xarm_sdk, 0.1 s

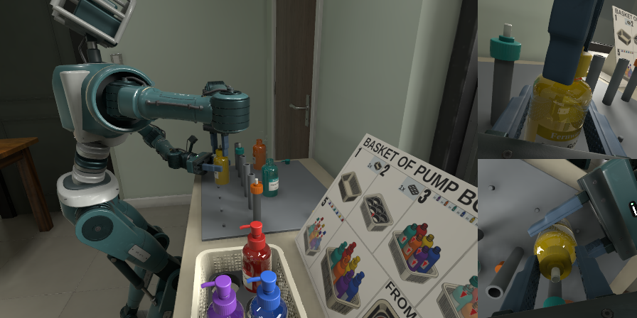R 335 -218 946, 0 0 -100, -22 97 0, 40. L 339 -227 895, 52 -86 0, -86 -52 0, 54. Base. Camera -114 -1010 1241, 52 78 -34, 82 -57 -4
right.set_servo_cartesian([335.4, -218.2, 946.2, -180.0, 0.0, -167.0])
right.set_gripper_position(312)
left.set_servo_cartesian([339.2, -227.2, 894.9, -147.5, -89.8, -91.5])
left.set_gripper_position(414)
base.move(0.0, 0.0, 0.0)

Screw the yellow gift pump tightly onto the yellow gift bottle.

right.set_servo_cartesian([335.4, -218.2, 946.0, -180.0, 0.1, -167.0])
right.set_gripper_position(281)
left.set_servo_cartesian([339.2, -227.2, 895.0, -182.7, -89.9, -56.2])
left.set_gripper_position(339)
